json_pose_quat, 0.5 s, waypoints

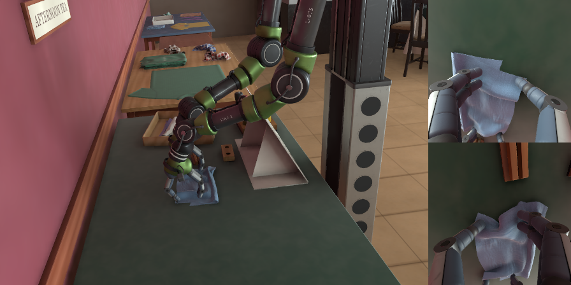R 453 -92 23, -19 0 -98, -98 -1 19, 55, tips 0 -34 145, 12 38 147, -12 38 147. L 469 90 23, -18 0 -98, 98 1 -19, 57, tips 0 36 145, 12 -37 146, -12 -38 147. Base. Camera 451 1231 743, -7 -90 -42, -99 11 -7
{"right": {"position": [0.453, -0.092, 0.023], "rotation": [0.067, 0.708, -0.700, -0.066], "gripper": 0.055, "thumb": [0.000, -0.034, 0.145], "index": [0.012, 0.038, 0.147], "middle": [-0.012, 0.038, 0.147]}, "left": {"position": [0.469, 0.090, 0.023], "rotation": [0.064, -0.701, -0.707, 0.067], "gripper": 0.057, "thumb": [0.000, 0.036, 0.145], "index": [0.012, -0.037, 0.146], "middle": [-0.012, -0.038, 0.147]}, "base": [0.000, 0.000, 0.000]}

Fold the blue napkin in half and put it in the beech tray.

{"right": {"position": [0.495, -0.095, 0.022], "rotation": [0.068, 0.708, -0.700, -0.067], "gripper": 0.068, "thumb": [0.000, -0.047, 0.146]}, "left": {"position": [0.498, 0.108, 0.022], "rotation": [0.066, -0.701, -0.707, 0.067], "gripper": 0.065, "thumb": [0.000, 0.045, 0.146], "index": [0.012, -0.038, 0.146]}}
